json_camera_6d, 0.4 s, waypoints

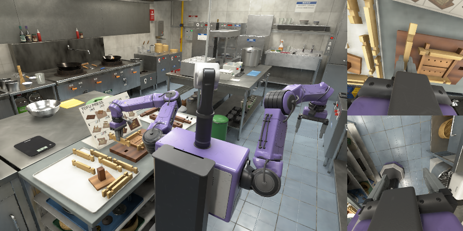R 670 83 1071, -2 91 42, 85 23 -47, 94. L -339 143 1350, -3 91 41, 56 -32 76, 11. Base. Camera 805, 2 -91 -42
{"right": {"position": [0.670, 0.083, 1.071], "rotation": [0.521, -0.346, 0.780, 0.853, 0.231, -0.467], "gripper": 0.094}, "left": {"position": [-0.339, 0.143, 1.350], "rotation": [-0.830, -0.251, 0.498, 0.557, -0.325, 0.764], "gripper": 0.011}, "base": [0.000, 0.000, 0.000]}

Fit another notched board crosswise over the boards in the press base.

{"right": {"position": [0.670, 0.083, 1.071], "rotation": [0.521, -0.346, 0.780, 0.853, 0.232, -0.467], "gripper": 0.094}, "left": {"position": [-0.225, 0.092, 1.447], "rotation": [-0.847, -0.236, 0.476, 0.531, -0.333, 0.779], "gripper": 0.000}, "base": [0.000, 0.000, 0.000]}
